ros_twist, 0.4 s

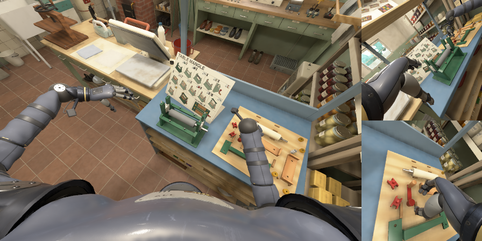R 448 -338 91, 0 0 -100, 46 -89 0, 42, tips 15 19 124, 24 75 125, 6 75 125, -10 40 66, -21 39 60. L 499 309 251, 18 -40 -90, -38 82 -44, 96, tips 15 12 123, 21 -106 124, 4 -106 125, -13 -107 122, -28 -104 102. Base. Camera 118 4 747, 52 3 -85, 6 -100 0

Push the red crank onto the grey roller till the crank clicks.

right_twist: {linear: {x: 0.000, y: 0.001, z: -0.020}, angular: {x: 0.00, y: 0.00, z: 0.00}}
right_gripper: {position: 0.042}
right_thumb: {thumb_x: 0.000, thumb_y: 0.000, thumb_z: 0.000}
right_index: {index_x: 0.000, index_y: 0.000, index_z: 0.000}
right_middle: {middle_x: 0.000, middle_y: 0.000, middle_z: 0.000}
right_ring: {ring_x: 0.000, ring_y: 0.000, ring_z: 0.000}
right_little: {little_x: 0.000, little_y: 0.000, little_z: 0.000}
left_twist: {linear: {x: 0.000, y: 0.000, z: 0.000}, angular: {x: 0.00, y: 0.00, z: 0.00}}
left_gripper: {position: 0.096}
left_thumb: {thumb_x: 0.000, thumb_y: 0.000, thumb_z: 0.000}
left_index: {index_x: 0.000, index_y: 0.000, index_z: 0.000}
left_middle: {middle_x: 0.000, middle_y: 0.000, middle_z: 0.000}
left_ring: {ring_x: 0.000, ring_y: 0.000, ring_z: 0.000}
left_little: {little_x: 0.000, little_y: 0.000, little_z: 0.000}
cmd_vel: {linear: {x: 0.000, y: 0.000}, angular: {z: 0.000}}
